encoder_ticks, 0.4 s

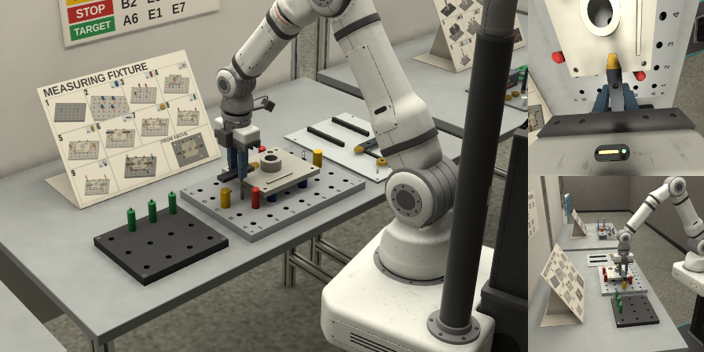R joints 9 28 111 0 41 -85, 545 -79 103, 0 0 -100, -97 26 0, 24. Torso joints 535. Camera -390 1185 949, 49 -72 -48, -83 -56 0
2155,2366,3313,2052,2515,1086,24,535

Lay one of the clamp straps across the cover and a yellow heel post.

2155,2377,3317,2052,2500,1080,0,535
